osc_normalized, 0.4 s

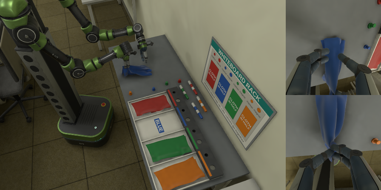R 471 96 103, -3 -2 -100, 44 -90 0, 0, tips 0 -8 142, 12 2 144, -12 4 144. L 602 189 93, 15 -27 -95, 42 -85 31, 22, tips 0 20 146, 12 -19 146, -12 -19 146. Base. Camera 847 -1030 1227, -14 60 -78, 99 16 -6

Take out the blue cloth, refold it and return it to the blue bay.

[0.000, 0.000, 0.000, 0.000, 0.000, 0.000, 1.00, 0.000, 0.000, 0.000, 0.000, 0.000, 0.000, 0.000, 0.000, 0.000, -0.014, 0.017, -0.002, -0.064, -0.012, -0.013, 0.65, 0.000, 0.000, 0.000, 0.000, 0.000, 0.000, 0.000, 0.000, 0.000, 0.000, 0.000, 0.000]
